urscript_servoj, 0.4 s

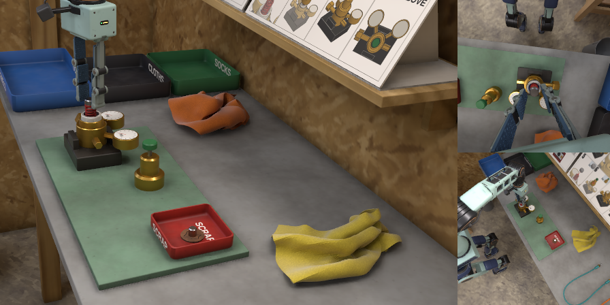R joints 32 37 56 94 -32 67 11, 531 63 148, -1 0 -100, -35 94 0, 37. Torso joints 306. Camera 229 -1072 609, 43 79 -44, 89 -45 7
servoj([0.5623, 0.6395, 0.9817, 1.6428, -0.5622, 1.1769, 0.1951])
rq_move(187)
set_torso([0.306])

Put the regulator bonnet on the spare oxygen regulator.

servoj([0.7010, 0.7382, 1.1513, 1.5280, -0.6801, 1.3288, -0.5777])
rq_move(126)
